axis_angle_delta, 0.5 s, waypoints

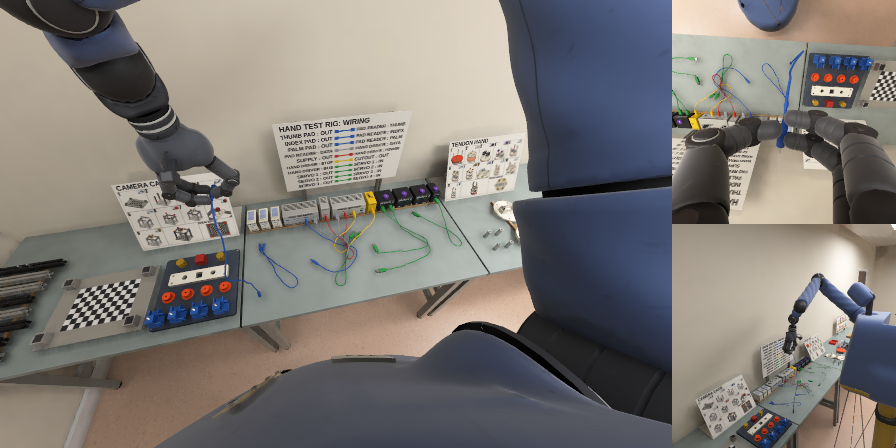R 536 181 518, 14 0 -99, 1 100 0, 1, tips 0 -14 158, 15 9 160, -15 11 160. Base. Head -12 52. Camera 130 -17 877, 60 -13 -79, -21 -98 0

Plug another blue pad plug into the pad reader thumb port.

position: -1.3 -7.2 -3.1; rotation: 0.18 0.96 0.22 0.1; gripper: 0.0; thumb: 0.0 0.7 -0.4; index: 0.0 -0.5 -0.3; middle: 0.0 -0.8 -0.4
base: 0.0 0.0 0.0
